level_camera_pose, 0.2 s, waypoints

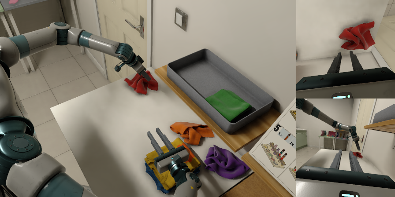R 27 889 641, -46 3 89, 89 0 46, 30. L -7 992 1111, 42 87 27, -54 0 84, 35. Base. Camera 1115, 0 73 69, 100 0 0
R507722410454503589589500546030 L498748528542587527446500584035 B500500500

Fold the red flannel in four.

R507723410 L499749528
